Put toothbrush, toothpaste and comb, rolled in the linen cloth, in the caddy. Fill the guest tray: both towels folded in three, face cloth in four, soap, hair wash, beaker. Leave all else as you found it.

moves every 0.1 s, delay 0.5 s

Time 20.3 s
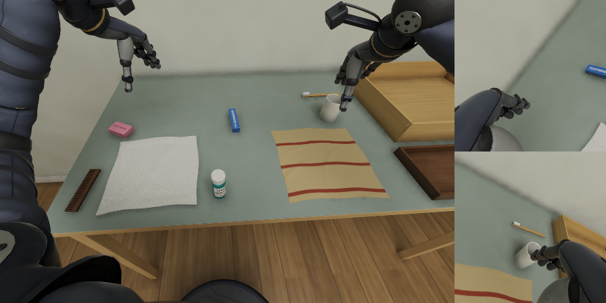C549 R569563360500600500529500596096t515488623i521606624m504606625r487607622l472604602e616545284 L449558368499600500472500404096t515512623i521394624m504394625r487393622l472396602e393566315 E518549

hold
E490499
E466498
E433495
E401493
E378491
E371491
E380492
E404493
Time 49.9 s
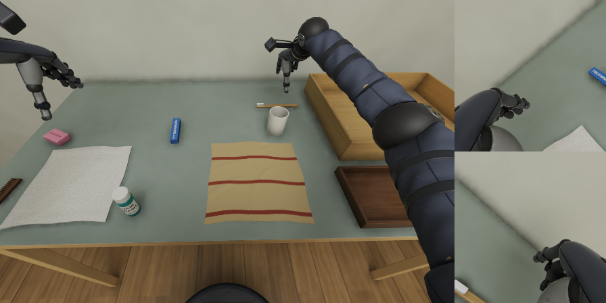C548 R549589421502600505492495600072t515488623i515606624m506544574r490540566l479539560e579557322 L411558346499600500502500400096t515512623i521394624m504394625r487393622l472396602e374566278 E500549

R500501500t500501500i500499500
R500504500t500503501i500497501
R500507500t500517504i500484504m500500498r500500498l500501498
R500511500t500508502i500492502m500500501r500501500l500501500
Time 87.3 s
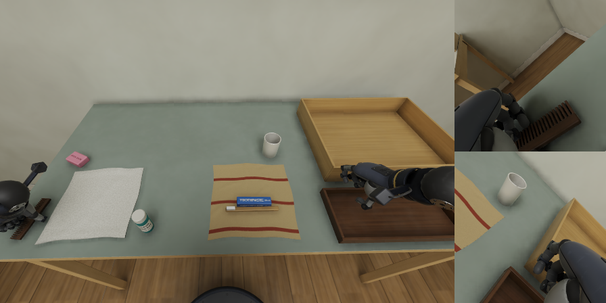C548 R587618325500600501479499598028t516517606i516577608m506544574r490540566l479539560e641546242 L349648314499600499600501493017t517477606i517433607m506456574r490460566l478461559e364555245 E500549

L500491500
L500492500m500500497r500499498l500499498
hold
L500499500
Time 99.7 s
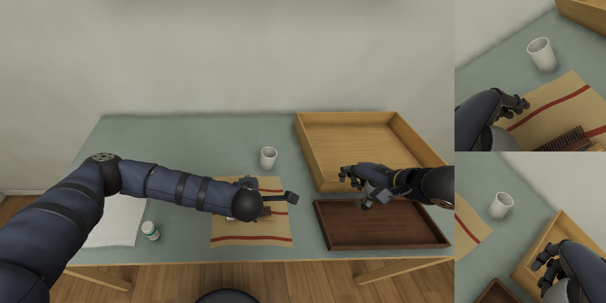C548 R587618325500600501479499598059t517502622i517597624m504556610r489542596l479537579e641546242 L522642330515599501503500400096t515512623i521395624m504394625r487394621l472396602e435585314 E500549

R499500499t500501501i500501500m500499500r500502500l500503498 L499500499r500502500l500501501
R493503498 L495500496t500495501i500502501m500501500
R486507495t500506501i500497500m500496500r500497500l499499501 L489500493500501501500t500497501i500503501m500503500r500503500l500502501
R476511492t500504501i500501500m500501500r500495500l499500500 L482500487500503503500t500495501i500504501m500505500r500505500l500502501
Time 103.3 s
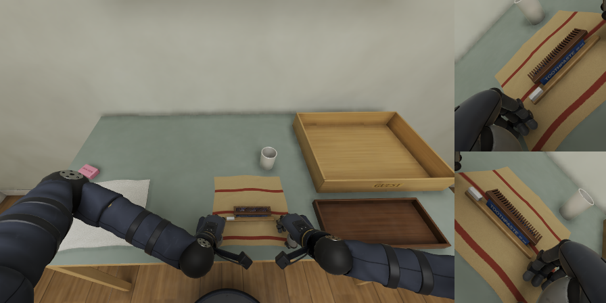C548 R547660308499600501475499597028t515526624i521568625m504569625r487569622l473571609e628590263 L494661307499600501484501401028t515475624i521432625m504432625r487431622l472429609e416590306 E500549

Rt500499501
hold
Rt500502501i500498500m500497500r500497500l500497500 Lt500498500i500502500m500502500r500503500l500503500
R500503501t501506499m500498500r500494500l500494500 L500502502t501495499m500501500r500506500l500506500
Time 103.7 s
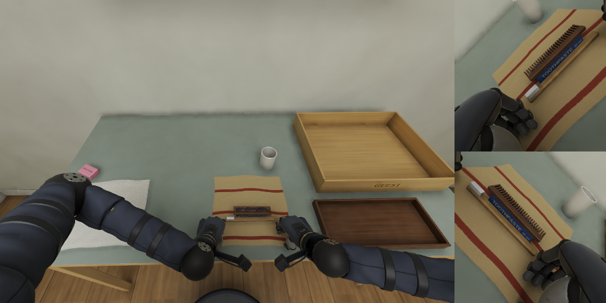C548 R547663308499600502475498597028t515526624i521568625m504569625r487569622l473571609e628590262 L494663307500600503484503401028t515474624i521432625m504432625r487431622l472429609e416592306 E500549

R500503502t502515496i500493498m500496499l500494500 L500502503t501487497i500506499m500503499
R500503503t503525492i500487497m500493498r500495500l500495500 L500502504t502477493i500511497m500506498r500504500l500504500
R500502503t502523491i500487496 L500502504t502477492i500512496m500507498
R499501502t502521490i499488496m500492498r500497500l500498500 L500501503t503477489i500514495m500508497r500502500l500502500
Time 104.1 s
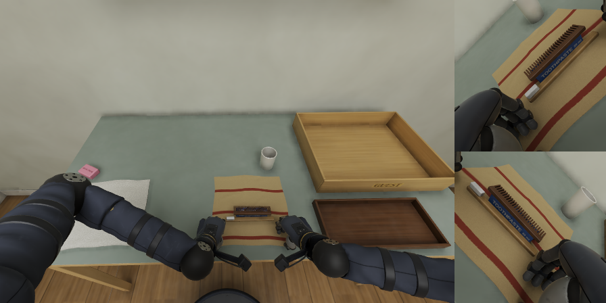C548 R547663308499600502475498597028t515525624i521568625m504569625r487569622l473571609e628590263 L494663307500600503484503401027t515474624i521432625m504432625r487431622l472429609e416592306 E500549

R499501502t502515493i499489496m500494498r500497500l500497500 L500500502t502485493m500506499r500503500l500503500
Ri499488496m500495499r500497500l500497500 L500500502i499510497m500505499r500503500l500504500
R500501502t503514493m500496499r500497500l500496500 L500500503t502490496i499511497r500503500
R500501503t503515492i500486495m500495499r500497500l500497500 L501500504t502489495i499513496m500504499r500504500l500504500
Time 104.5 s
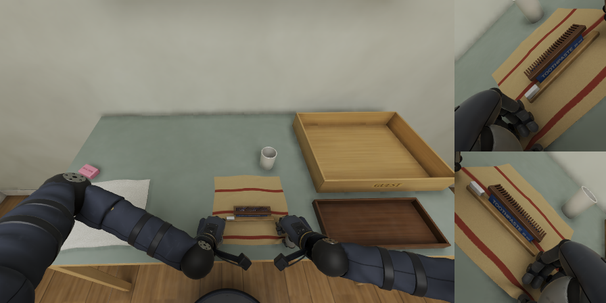C548 R547663309499600502475498597001t517544619i521558623m504562624r487562622l472564609e628591262 L494664308500600503484503401004t516458620i521441623m504437624r487437622l472435609e416591305 E500549

R500501503t503516492i500486495r500497500l500497500 L501500503t499515508i500497502m500498503l500504500
R500501503t503517492i499485495m501495499r500497500l500498500 L501500502t499512507i500500501m500499503r500505500l500506500
R500501503m501495498r500497500l500497500 L500501502t500510506i499501501m500501502r500505500l500506500
Rt503514493i498487495m501494498 L500501502t500501502i500502501m500504501r500505500l501506500
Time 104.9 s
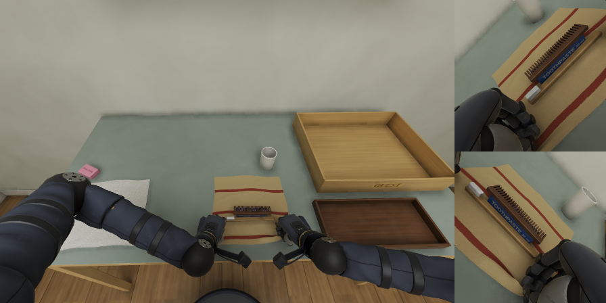C548 R547663310499600502475498597000t516548618i520558623m504557622r487559622l472561609e627591263 L494664309500600503484503401000t516448616i521443623m504444622r487440622l472438609e416591306 E500549

Rt503515492i499486494m500493498r500498499l501498500 Lt500498501i500503500m500504500r500505500l501506500
Ri499485494 Lt500497501i500505500m500505500r500505500
R501502501t503516491i499484493m500493497r500498500l500499500 Lt500496500i500505500m500505500r500504500
Ri499483493m501493497l500498500 Lt500495500i500505500m500505500
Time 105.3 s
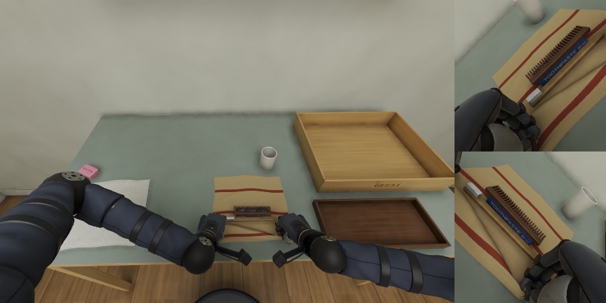C548 R547663311499600502475498597000t516552618i521554623m504556623r487555622l472557609e627591264 L495664310500600503484503401000t515458623i521443625m504444625r487445622l472444610e416591306 E500549

R501501501t504517491 L500502501i500507499
R501499501m501493497 L500500500t501491497i499508498m500505499
R500496500m501492497 L500498500500501500500t501490497m501503499r500499500l500499500
R499493500r500499500 L500494500500503500500t501497498i499501499m500498499r500495500l498493501
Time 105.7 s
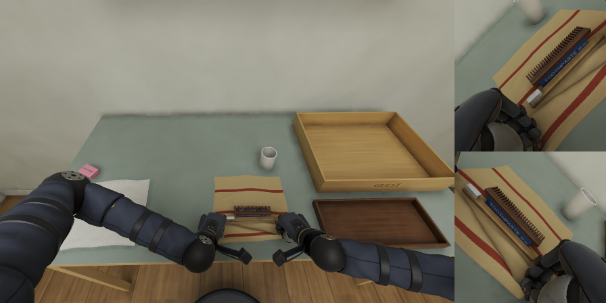C548 R547663311499600503475497597000t515551618i520556624m504555624r487553621l473555609e627591264 L495663310500600503484503401000t514457625i521446626m504449625r487451622l473451610e416591306 E500549

R499491500 L500492499500505500500t501501499i500498500m500495500r500494500l500497499e498490505
R500492500i499482492 L500492498500508500500t501511499i500488500m500488500r500483501l500487500
R500494500t503518490 L500494497500508500500t501503499i500496500m500496500r500496500l500496499
R500495500l500499500 L500496498500506500500t501509499i500489500m500491499r500491500l500490500
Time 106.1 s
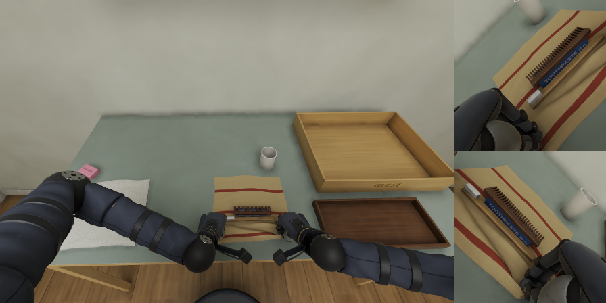C548 R547663311499600502475498597000t516552618i521556625m504555624r487552622l473553609e627591264 L495663310500600503483503401000t514457626i521449626m503452626r487453622l473451610e415590306 E500549

Ri494486494m500491496r500499500 L501498499500504500500t500514499i500485499m500486499r501491499l500489500
Lt500519500i500482500m500484500r500483500l500482500
Rl500499500 L500500499t500514500i500487499m500486500r500487500
Ri497484493m501490496 Lr500492500l501491500
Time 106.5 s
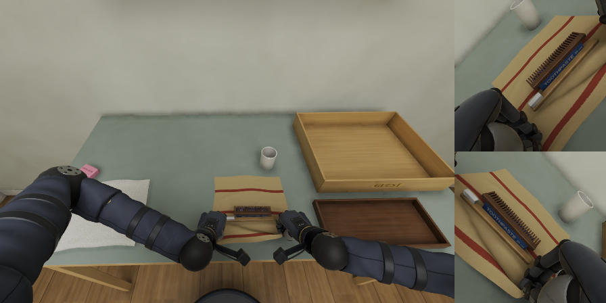C548 R547660311499600502475498597000t516552619i523555625m504555625r487551622l473553609e628590264 L495660310500600503476503403000t514461625i521447626m504446626r487445622l472446609e414587307 E500549

Rt504517491 Ll501496500
Ri499483492 Li500499500
Rt505518490i501480491r500499500l500499500
Rm502490495
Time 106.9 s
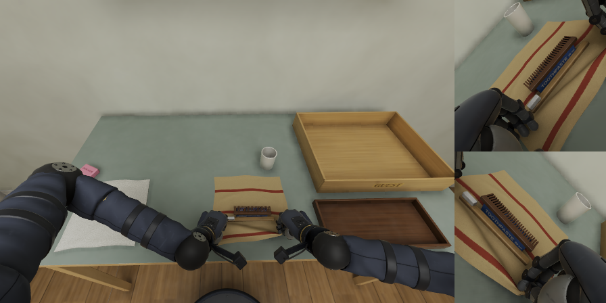C548 R547658311499600502475498597000t515553618i522553625m503555625r487550622l472552609e628589264 L495659309500600503470503405035t515479624i521428626m504429625r488428622l472427610e413585308 E500549

hold
Rr500499500
hold
hold
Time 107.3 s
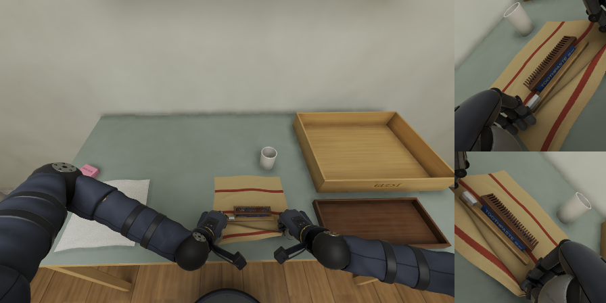C548 R547658311499600502475498597000t514553619i519556626m502555625r487550622l472552609e628590264 L495659309500600503470503405044t515483624i521424625m504424625r488424622l473421609e413585308 E500549

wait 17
L500502500
L500504500t500499500
L500506501m500501500
L499507501m501500500l500501500
L499508501t500495500i500502500m500501500
L499508500t500500501i500501500
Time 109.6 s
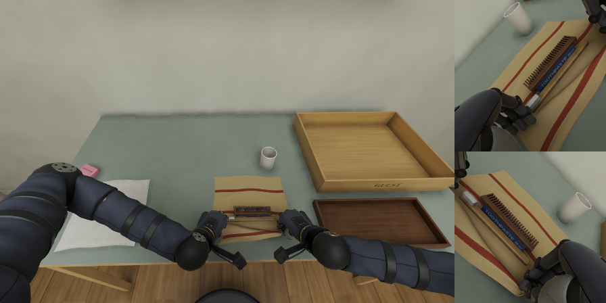C548 R547658311499600502475498597000t514553619i521554625m502555625r487549622l472551609e628590264 L495659309500600503470503405044t515483624i521424625m504424625r488424622l473421609e413585308 E500549

L499506500t500501500
L499505500
R500500500
hold
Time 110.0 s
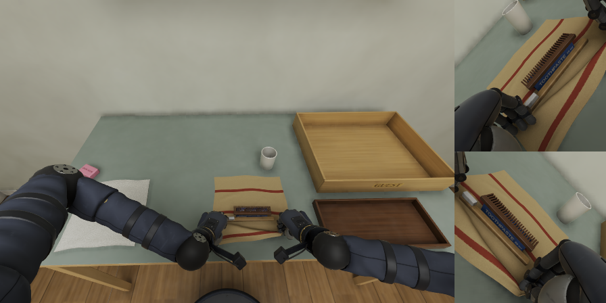C548 R547658311499600502475498597000t514553619i521554625m502555625r487549622l472551609e628590264 L495662309500600503470503405043t515482624i521424625m504424625r488424622l473422609e413587307 E500549

Lt500503501
Lt501503501
Lt501504501
L499505501t501498500i500502500m500501500r500506500l500506500
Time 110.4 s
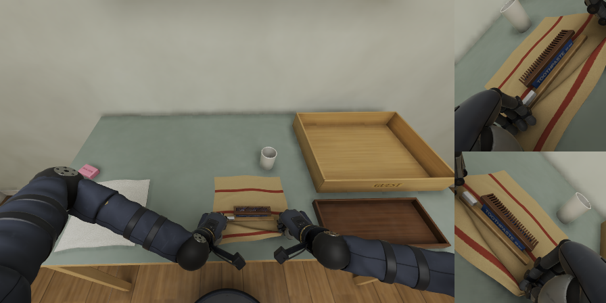C548 R547658311499600502475498597000t514553619i521554625m502555625r487549622l472551609e628590264 L495663310501600502470503405040t515480624i521425625m504425625r488424622l473422609e413588307 E500549

Lt501486498i500507499m500504499
L499505501t503474493i500513497m501507498
L499505503t504466489i499517496m501509498r500503500l500502500e503500501
Lt503475490i499514496m500509498r500504500l500504500
L500502501t501487495i500510498m500508499r500506500l500506500
L500502501t501491497i500510498m500506500r500506500l500506500
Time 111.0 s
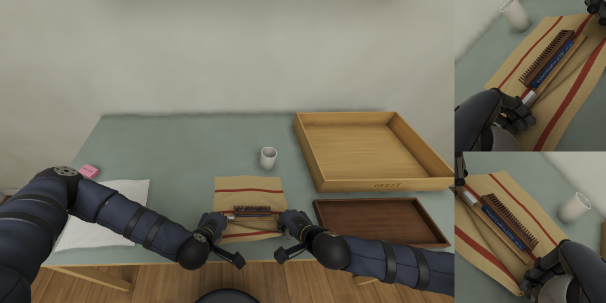C548 R547658311499600502475498597000t514553619i521554625m502555625r487549622l472551609e628590264 L495663310501600502470502405040t515481624i521426625m504425625r488427622l472425609e413587307 E500549

Lt500492498m500504500r500505500l500505500
L500502501t501489496i499511497m500504500r500505500l500504500
L500502502t500489496i500512497m500504500r500505500l500504500
L500502503t501487494i500514496m500504500l500504500
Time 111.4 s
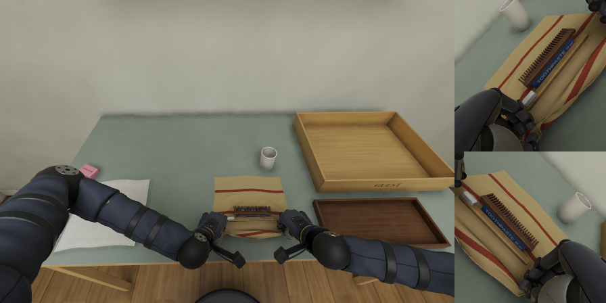C548 R547658311499600502475498597000t514553619i521554625m502555625r487549622l472551609e628589264 L495664310501600503470503405000t518452616i520440622m504436622r488432622l472430609e414587307 E500549

Lt501486493i500515495m500504499r500503500
L500503502t501484492i499516494m500505498r500503500l500503500
L500503502t501483492m500504499l500503500
L500503502i498517494
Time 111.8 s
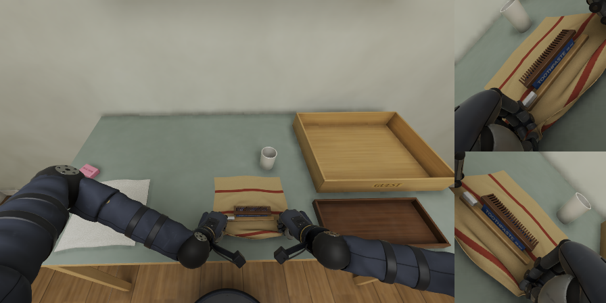C548 R547658311499600502475498597000t514553619i521554625m502555625r487549622l472551609e628590264 L495664311501600503470503405000t518452618i520440624m504441622r488439622l472437609e414587307 E500549

L500503503m500503499r500502500
Lt501482491i498519493m500504499l500502500
Lr500502500
hold
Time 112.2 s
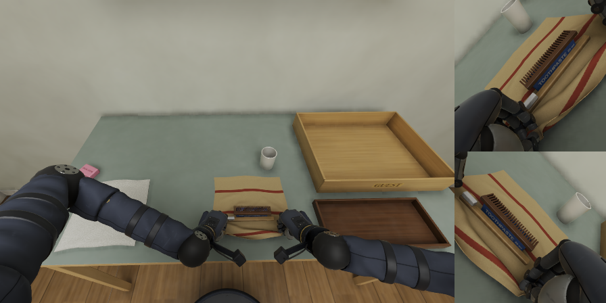C548 R547658311499600502475498597000t514553619i521554625m502555625r487549622l472551609e628590264 L496664312501600503470503405000t518452618i522440624m504445622r488443622l472441610e414587308 E500549

Lt502481490i500520492m501504498r500502500l501501500
hold
hold
hold
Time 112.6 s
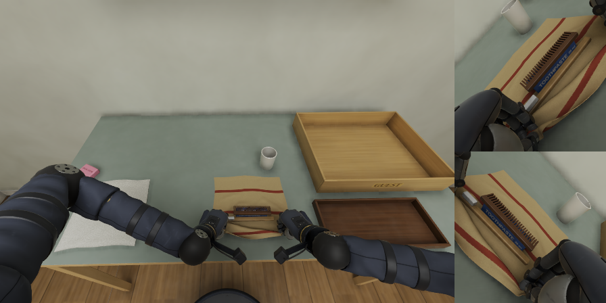C548 R547658311499600502475498597000t514553619i521554625m502555625r487549622l472551609e628590264 L496663313501600503470503405000t517451619i519439625m504446623r488446622l472444610e414586308 E500549

L498502501i500521492m500505498
R500500501 L498500501499498501500
R501498502499500500500 L498496501499497501500l500501500
R502497503498500500500 L499491500498496501500t503480489
R501496505497500499500 L499487501497495501500m501505498r500501500
R501494507496501499500 L499486502496495501500
R500491509494501499500 L499486506494496502500i502522491e501487507
R500489511493500498500 L499487508493496502500e501485508
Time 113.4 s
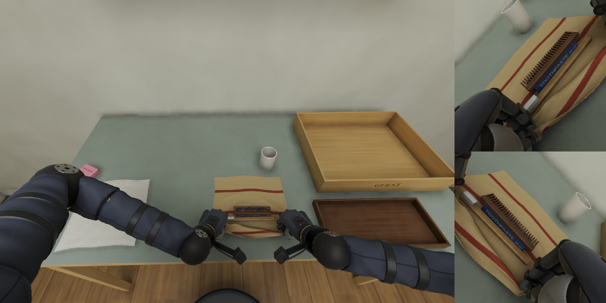C548 R547658311499600502475498597000t514553619i521554625m502555625r487549622l472551609e628589264 L495663312500600502471502404000t516451620i518439626m504446623r488447622l473445610e414586307 E500549

R500490513492499498500e496494518 L499488510492497502500
R500492514492500498500e496494518 L499491510492498502500i499522491l500501500
R500493514493500498500 L499492513493499501500m500504498
R499494515493500498500 L499493514493499501500
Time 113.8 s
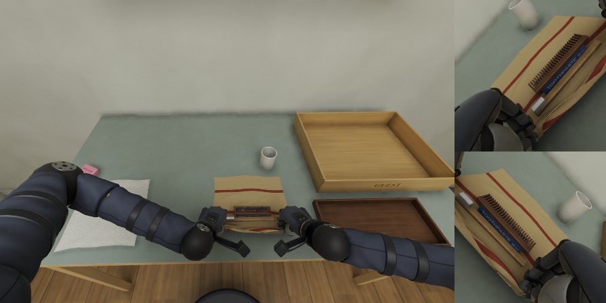C548 R547656314500600497476503597000t514553619i521554625m502555625r487549622l472551609e628588267 L495658313499600497478497402000t516451620i518439626m504446623r488448622l473446610e414583309 E500549

R500495516493500498500 L499495515492499502500
R500497516493500498500 L500498515492499502500
R500500516492500498500 L501500516493499501500
R499501516492500499500 L501501516493500501500
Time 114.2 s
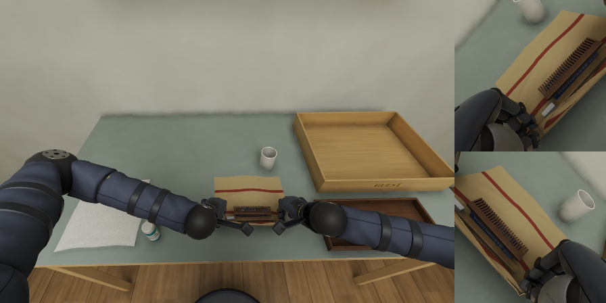C548 R547652319504599485476515596000t514553619i521554625m502555625r487549622l472551609e626586274 L494653317497599486482485403000t519450619i523440626m504448622r488448622l473446610e413577311 E500549

R499502516492500498500 L499502516492500502500
R499504515492500498500 L499504515492500502500
R499506514493500498500 L499505513493500501500e507496504
R500507513494500498500 L500506512493500501500
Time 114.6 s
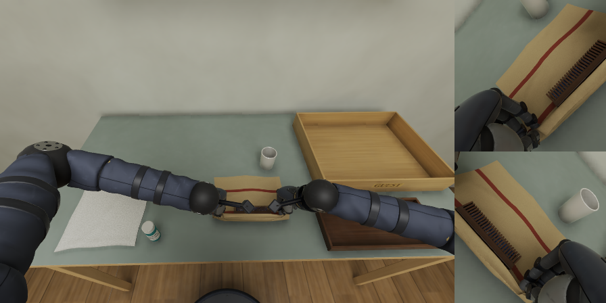C548 R547650324506597476477524594000t514553619i521554625m502555625r487549622l472551609e623586280 L494652322495597476484475404000t519450619i524440626m504450622r488448622l473447609e414574313 E500549

R500508510494500499500 L500507510494500501500
R500508508495500499500 L500507508495500501500
R500507506497500499500 L499506504497500501500
R500505504498500499500 L500504502498500500500
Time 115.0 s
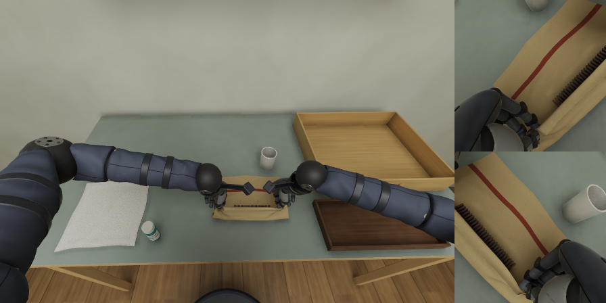C548 R547652331509592463478538590000t514553619i521554625m502555625r487549622l472551609e617587288 L494653329493593463485463409000t519449619i524440626m504450622r488448622l473447609e416572314 E500549

R500503501 L500502501499500500500r500501500
hold
hold
hold
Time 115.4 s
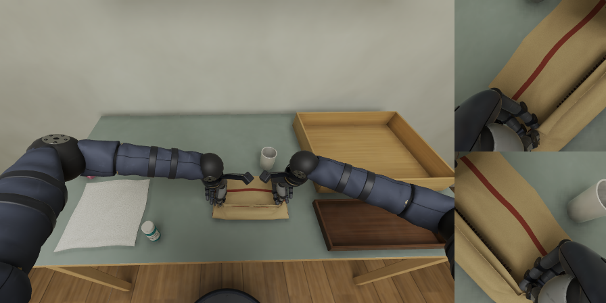C548 R546655335511589455478546586000t514553619i521554625m502555625r487549622l472551609e613589291 L494655333492589455485455412000t519449619i524440626m504450622r488448622l473447609e419573315 E500549

hold
hold
hold
hold
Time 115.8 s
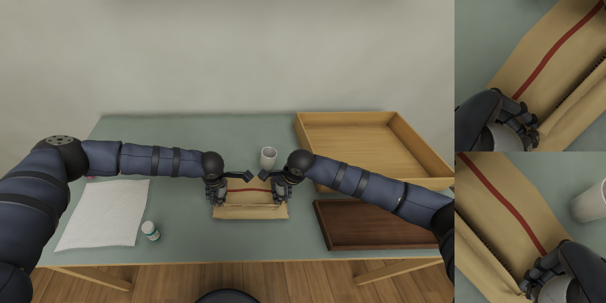C548 R547656336511588454479547586000t514553619i521554625m502555625r487549622l472551609e612589292 L494656333492588454485453413000t518449619i525440626m504450622r488449622l473447609e419573315 E500549

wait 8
Lt501482490
hold
hold
hold
Lm501504499l500501500
Lt501482490
Li495522491
hold
Lt501481489i495523491m500505498r500501500
hold
Ll500501500
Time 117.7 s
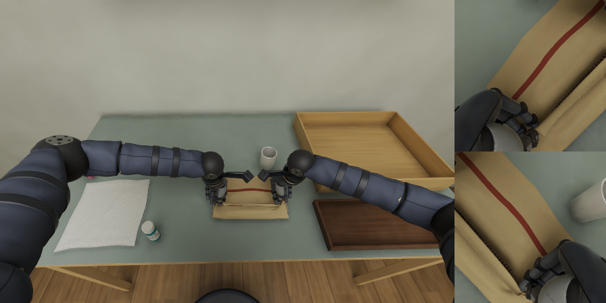C548 R547656336511588454479547586000t514553619i521554625m502555625r487549622l472551609e612589292 L494656333492588454485453413000t518449619i525440626m504449623r488449622l473447610e419573315 E500549

Lt501480489m501505498r500501500
hold
R500500500499500500500 L499501500499500500500
R500500500498501500500 L499501501498499500500i492521491m501506497l500501500
R500501501496501499500 L500501501496498501500
R501502503494502499500 L500501502494498501500
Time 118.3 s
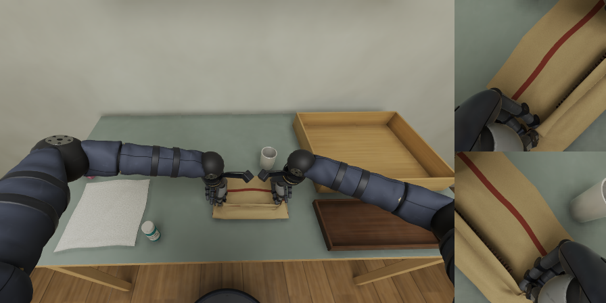C548 R547656336511588454479547586000t514553619i521554625m502555625r487549622l472551609e612589292 L494656333492588454485453413000t518448620i527442626m504449624r488450622l472448610e419573315 E500549

R501503503492503499500 L500502503492497501500
R501503504490504498500 L499502503490496501500i490519492
R501503504489504498500 L499502503488496501500
R500503504488504498500e486498513 L499503503488496501500
R501503503488504498500 L500503503488496501500t501480488r500501500
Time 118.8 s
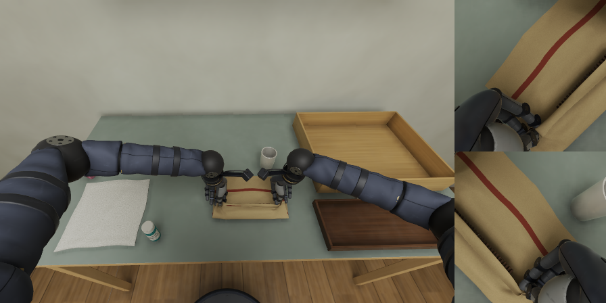C548 R547656336511586450480551584000t514553619i521554625m502555625r487549622l472551609e611589294 L494656333492586450487449415000t518448620i530444626m505448624r488451622l472449610e420574315 E500549

R501503504488504498500 L499503503488496502500
R501504504489503498500 L499503503489497502500
R501503503490503498500 L499503502490497501500
R501502502492503499500 L499503502492497501500
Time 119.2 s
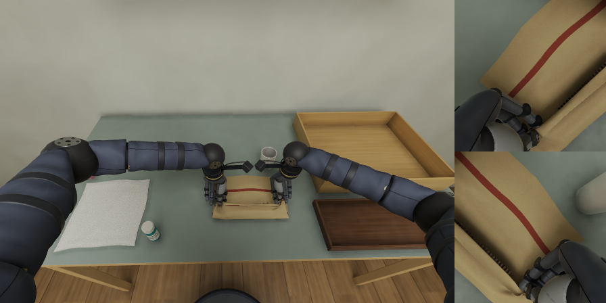C548 R547657337510577437486564576000t514553619i521554625m502555625r487549622l472551609e605590298 L494657334494577437492436423000t518448620i531445626m505448624r488451622l472449609e424576316 E500549

R501501502495502499500 L499501501495498501500
R500501501497501499500 L499500501497499500500
L500500500
hold
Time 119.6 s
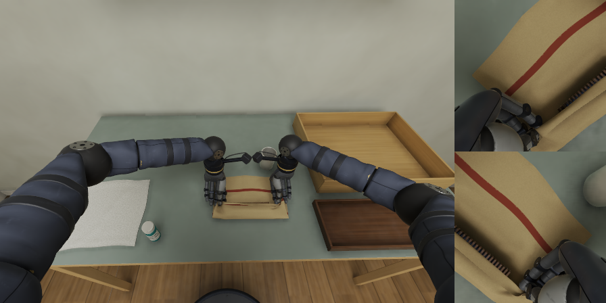C548 R547658338509565424492576564000t514553619i521554625m502555625r487549622l472551609e598591303 L493658335496565424497424435000t518448620i531445626m505448624r488452622l472449609e429579316 E500549

hold
hold
hold
hold
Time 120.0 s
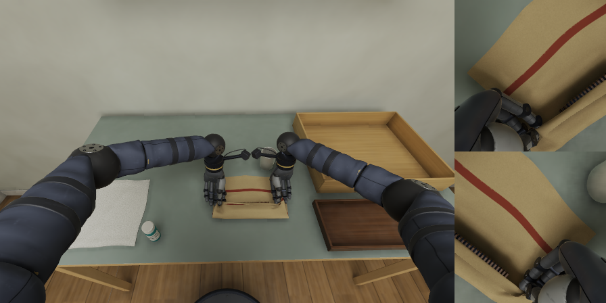C548 R547659339507559419495581558000t514553619i521554625m502555625r487549622l472551609e595591304 L493658335498559419499419441000t518448620i531445626m505448624r488452622l472449609e431580316 E500549

Rt504514492i499484493m502492496r500502500l500501500 Lt500485491i489516493m500505497r500498500l500498500
Rt502499500i500495497m502499498r500508500l500506500 Lt498500499i491508496m499498499r499492500l499493500
Rt501482505i500506500m501506500r500510500l499510500 Lt498517504i493497499m499491501r500490500l499488500
Rt500477506i499509500m501508500r500513500l500512500 Lt499522505i497495499m500489502r500487500l500490500
Rt500474506i499509500m501508500l500508500 Lt498526506i496496499m501487503l500493500
Rt500487502i499505500m501504500l501506500 L500500500t499514503l501495500
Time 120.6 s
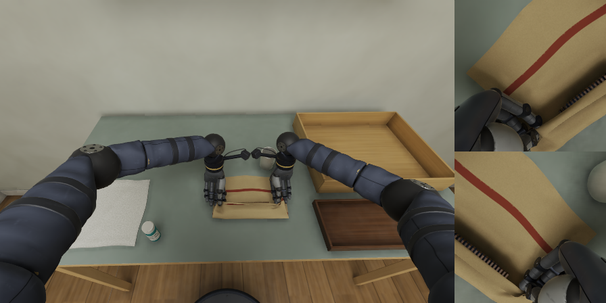C548 R547659339507559419495581558000t514553619i521554625m502555625r487549622l472551609e596591304 L494658335498559419499419441000t518448620i528444626m505448624r488451622l472449609e432580316 E500549

Rt500497500 Lt500504501i499499500m500499500
Rt500502500 Lt500498500
Ri500499500
hold
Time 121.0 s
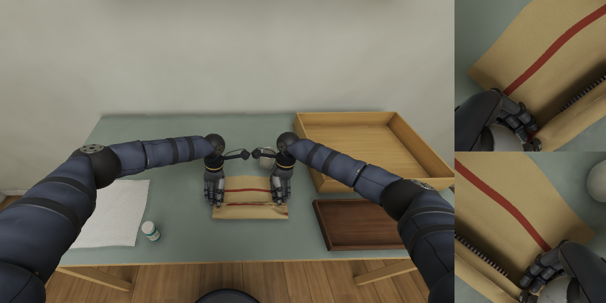C548 R547659339507559419495581558015t515533624i521562625m504563625r487562622l472563609e596591304 L493659335498559419499419441014t515467624i521438625m504438625r488438622l472437609e431580316 E500549

hold
hold
hold
R500500501m499501501 L500500501
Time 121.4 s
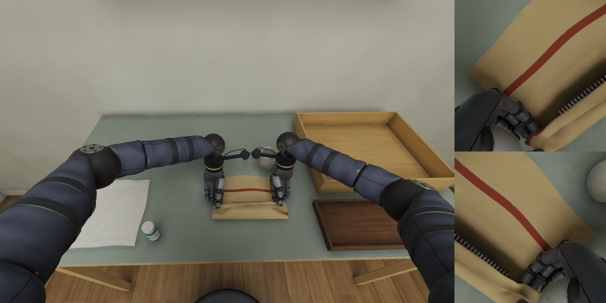C548 R547659339507559419495581559019t515530625i521563625m504563625r487564622l473566609e596591304 L493659335498559419499419441018t515470625i520437625m504436625r488436622l472434609e431580316 E500549

R501500503 L499500503
R501499506 L499500506
R501499508 L499500508
R500499510 L499499510
R500498511501500500500t500497500i500503501m501503500r500503500l500503500 L499498511501500500500t500503500i501497500m500497500r500497500l500497500
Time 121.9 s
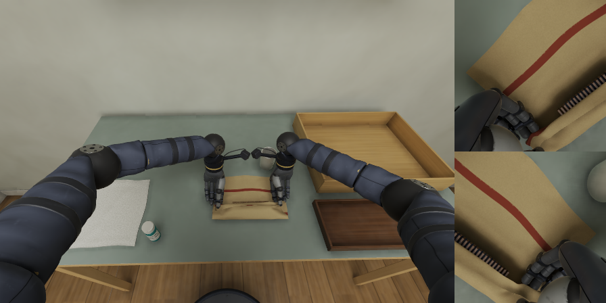C548 R547659339507559419495581559018t515530625i521563625m504563625r487564622l473566609e595591304 L493659335498559419499419441018t515470625i520437625m504436625r488436622l472434609e432580316 E500549

R500493512507499501500 L501493512507501500500
R499489512513497501500t500497500i500504500r500503500l500503500 L502489512512503500500t500503500i500497500r500497500l500497500e491483504
R500485510515497501500t500496500i500504500m500503500r500503500l500504500 L501486512515503499500t500504500i500496500m500497500r500496500l500497500e488482505
R500485509515497502500t500498500i500503500l500502500 L500486511515503499500l500497500
